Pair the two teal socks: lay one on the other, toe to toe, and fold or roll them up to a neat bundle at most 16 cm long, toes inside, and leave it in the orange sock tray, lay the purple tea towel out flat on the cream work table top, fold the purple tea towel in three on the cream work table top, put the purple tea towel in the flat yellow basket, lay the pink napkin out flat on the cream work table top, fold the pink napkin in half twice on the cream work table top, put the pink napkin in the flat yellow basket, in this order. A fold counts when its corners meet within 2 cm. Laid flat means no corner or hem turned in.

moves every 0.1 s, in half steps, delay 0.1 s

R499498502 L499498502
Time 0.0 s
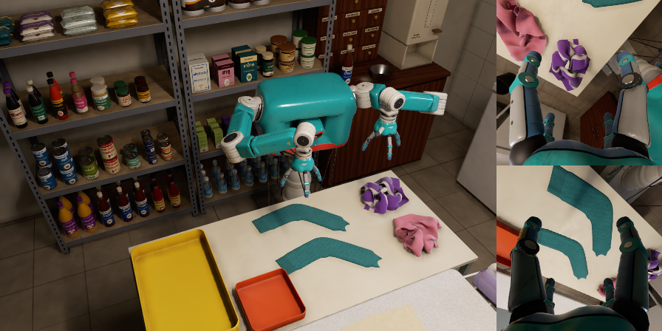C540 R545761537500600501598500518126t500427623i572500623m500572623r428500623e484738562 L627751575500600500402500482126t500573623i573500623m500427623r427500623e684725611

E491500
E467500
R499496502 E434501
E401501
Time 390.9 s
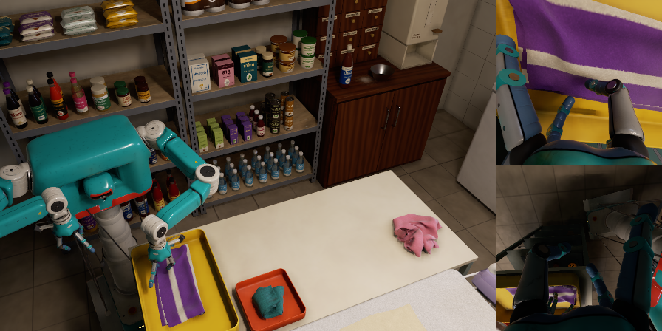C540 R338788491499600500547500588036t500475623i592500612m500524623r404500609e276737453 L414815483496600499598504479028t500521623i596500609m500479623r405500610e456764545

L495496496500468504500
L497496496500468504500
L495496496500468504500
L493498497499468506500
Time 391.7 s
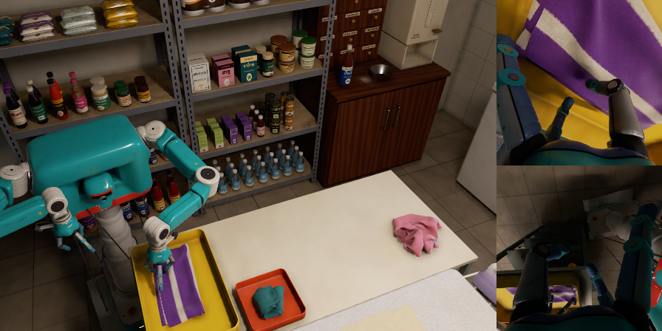C540 R338788491499600500547500588036t500475623i592500612m500524623r404500609e276737453 L412817481490599497597511523029t500522623i596500608m500479623r404500609e455766545

L496502500501486503500
hold
L497498501500498500500
hold
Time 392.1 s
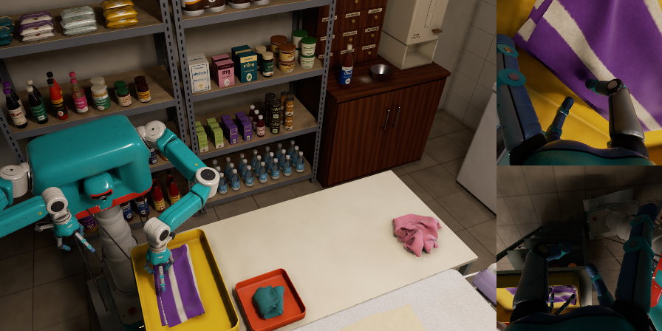C540 R338788491499600500547500588036t500475623i592500612m500524623r404500609e276737453 L412818481488599496594512531029t500522623i596500608m500479623r404500609e455768545

hold
L499500502
L499504502
L499506502
L497508501
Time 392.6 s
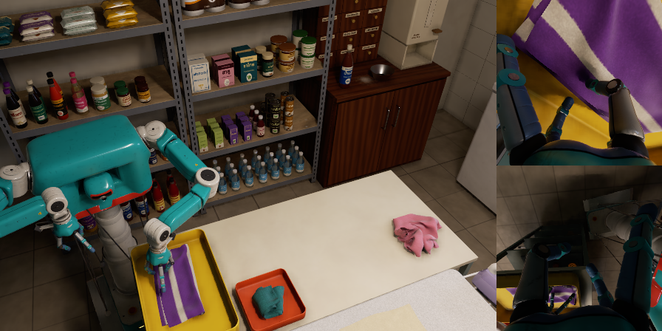C540 R338788491499600500547500588036t500475623i592500612m500524623r404500609e276737453 L412819481488599496594512531029t500522623i596500608m500479623r404500609e455768545

L497508501
L497506501
L499502502
hold
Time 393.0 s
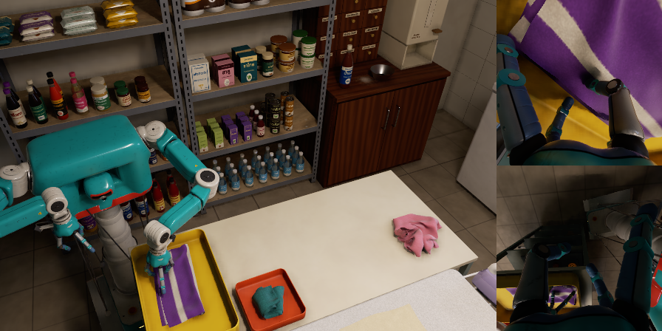C540 R338788491499600500547500588036t500475623i592500612m500524623r404500609e276737453 L411821481488599496594512531029t500521623i596500608m500479623r404500609e454769545

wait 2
L500498500499500497500
L498500499501500494500
L498500499503500493500t500501500
L498500499503500493500
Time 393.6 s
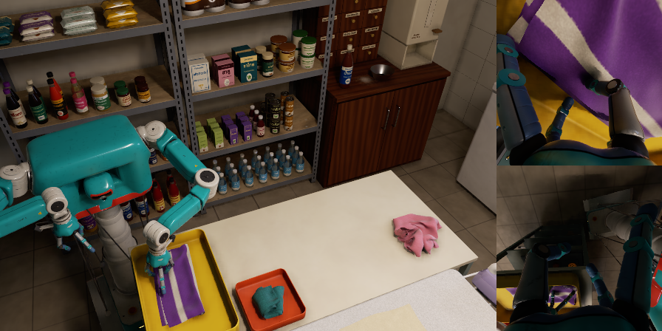C540 R338788491499600500547500588036t500475623i592500612m500524623r404500609e276737453 L411821481491599496595510531029t500521623i596500608m500479623r404500609e454769545

L499500502
hold
hold
Lt500502501
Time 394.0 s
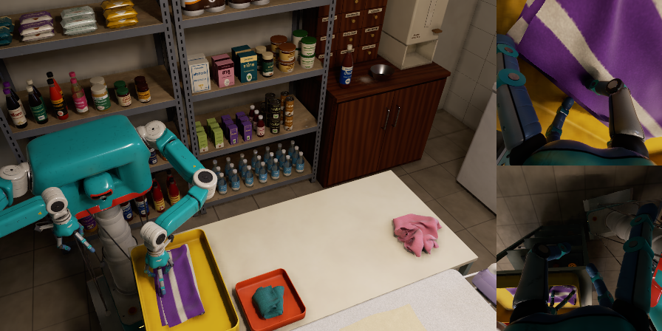C540 R338788491499600500547500588036t500475623i592500612m500524623r404500609e276737453 L411822480494600498595507531028t500521622i596500608m500479623r404500609e453769544

Lt500498501m500505500
Lt500497501
Lt500496501m500506500
Lt500495500m500506500
Lt500495500m500506500
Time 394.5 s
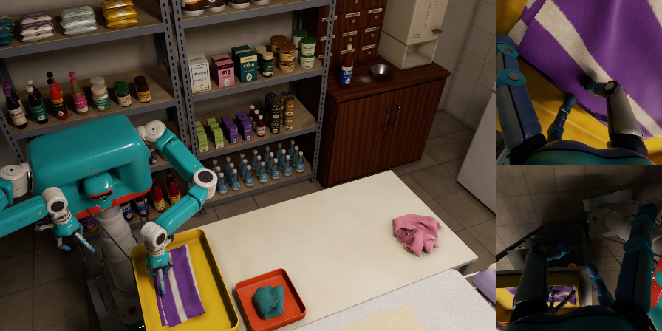C540 R338788491499600500547500588036t500475623i592500612m500524623r404500609e276737453 L412822481494600498595506531020t500517623i596500608m500484624r404500609e453768544

Lt500495500m500506499
Lt500495500m500508499
Lt500494500m500508499
Lt500494499m500509498
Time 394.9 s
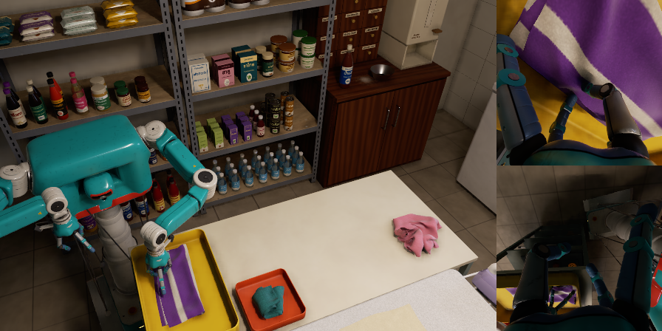C540 R338788491499600500547500588036t500475623i592500612m500524623r404500609e276737453 L411821480494600498595507531011t500512624i596500608m500487625r404500609e453768544

Lt500493499m500504498
Lt500495498i500500501m500511495
Lt500492496i497500502m500516492r502500502
Lt500491494i495500504m500520490r506500505
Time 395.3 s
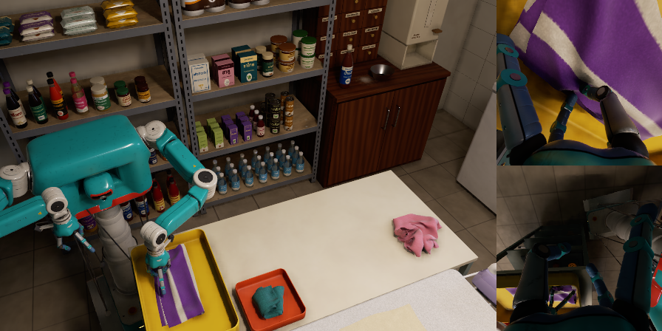C540 R338788491499600500547500588036t500475623i592500612m500524623r404500609e276737453 L411821480494600498595507531008t500509624i597500608m500487625r404500609e453768544

Li493500506r507500506
Li494500504m500515492r506500505
Li496500503m500509495r505500504
Li497500502r505500503
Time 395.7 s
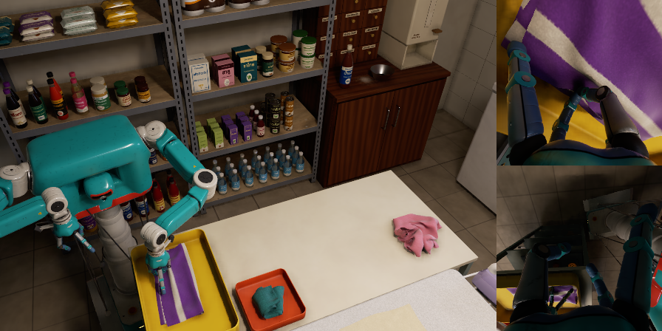C540 R338788491499600500547500588036t500475623i592500612m500524623r404500609e276737453 L411822481494600498595507531000t500505621i587500616m500497622r410500614e453769544

Li496500503r504500503
Li497500502
Lr504500502
L499492502i500500499r501500501
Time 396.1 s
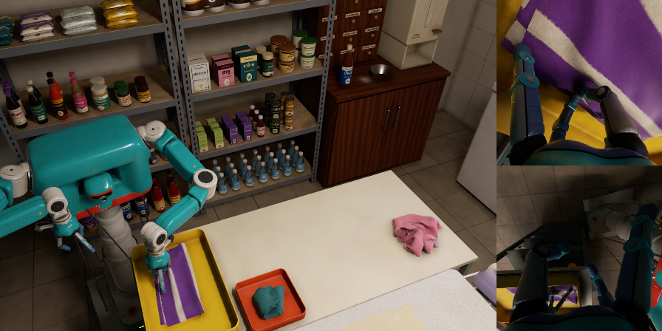C540 R338788491499600500547500588036t500475623i592500612m500524623r404500609e276737453 L411822480494600498595507531000t500505621i584500618m500497622r415500617e453769544

L500482500501502498500r501500500
L500474500502506496500r502500501
L497472501502510496500t500495498i503500498r502500501
L497474501500512496500r503500502
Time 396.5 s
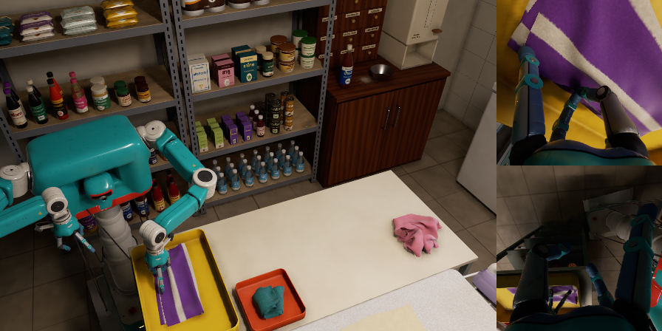C540 R338788491499600500547500588036t500475623i592500612m500524623r404500609e276737453 L411818480495600499596505527000t500505621i581500620m500497622r418500619e452766543

L496478503501512494500r503500502
L496482505503512495500r502500501
L493488506502510496500r501500500
L496492505501506498500m500509494
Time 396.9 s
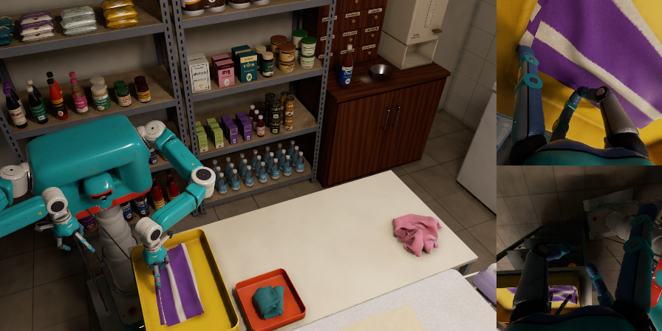C540 R338788491499600500547500588036t500475623i592500612m500524623r404500609e276737453 L411815481499600500598501519000t500505622i582500620m500497622r421500621e452764541

L496494503r501500500
Lr502500501
L499496502r503500501
Lr503500501
Lt500503500i502500499r500500499
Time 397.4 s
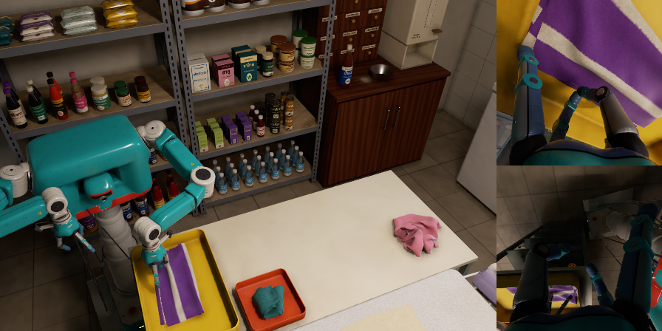C540 R338788491499600500547500588036t500475623i592500612m500524623r404500609e276737453 L410815481499600500598501518000t500505622i582500620m500497622r424500621e452763541

Lr501500500
Lt500508503m500509495r502500500
Lt500508503i502500499r503500501
Lt500508503i502500499r503500501
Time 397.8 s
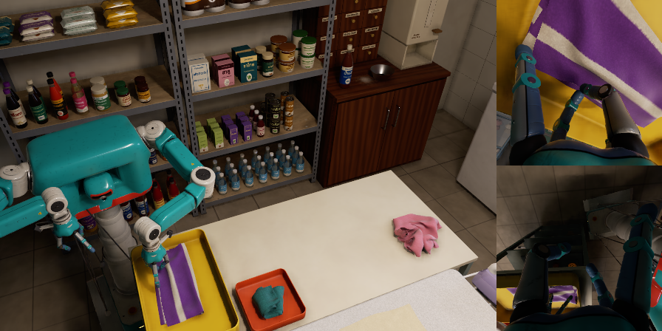C540 R338788491499600500547500588036t500475623i592500612m500524623r404500609e276737453 L410815481499600500598501518000t500514625i583500619m500503618r426500622e452763541

Lt500508502r503500501
Lt500508502i502500499
Lt500508502r502500501
Lt500508502r502500500
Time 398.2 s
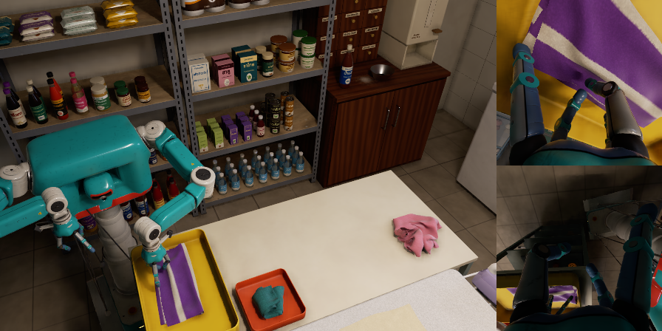C540 R338788491499600500547500588036t500475623i592500612m500524623r404500609e276737453 L410815481499600500598501518004t500523627i585500617m500506617r429500622e452764541

Lt500508502i501500499r502500500
Lt500508501
Lt500508501r502500500
Lt500508501i502500499r503500501
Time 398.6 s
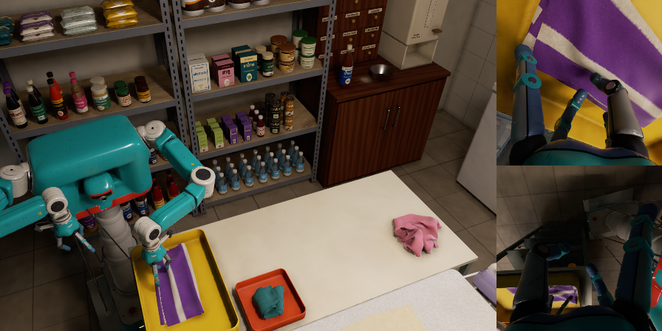C540 R338788491499600500547500588036t500475623i592500612m500524623r404500609e276737453 L410815481499600500598501518012t500532629i583500619m500506617r431500623e452764541

Lt500508501i502500499m500499500
Lt500508500m500504496r503500500
Lt500508500i502500499
Lt500508500i502500499m500504497
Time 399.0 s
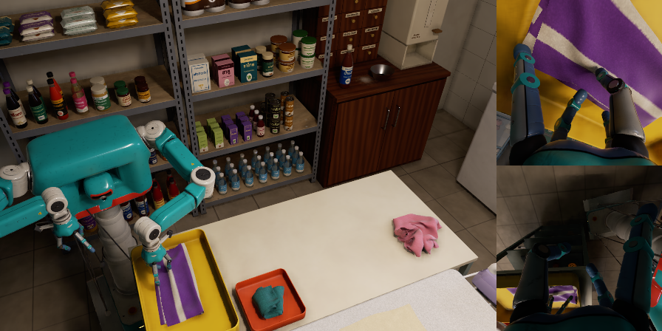C540 R338788491499600500547500588036t500475623i592500612m500524623r404500609e276737453 L410815481499600500598501518021t500543630i584500618m500508614r435500623e452763541

Lt500508499m500504496r502500500
Lt500508499r503500500
Lt500508499i499500500m500503497
Lt500508499i499500501m500502498r503500500
